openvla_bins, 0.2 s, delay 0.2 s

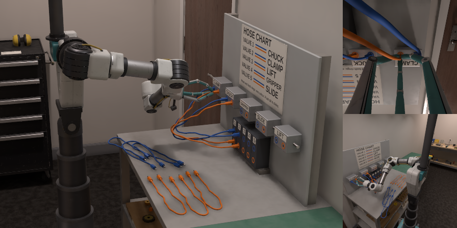R 181 -100 2624, 95 2 31, -19 -76 62, 4, tips 0 -7 200, 7 7 201, -7 5 200. Base. Camera 1025, 1 -94 -34

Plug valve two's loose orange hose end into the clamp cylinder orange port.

128 128 128 128 128 128 0 128 131 126 134 133 130 132 128 126 128 128 128
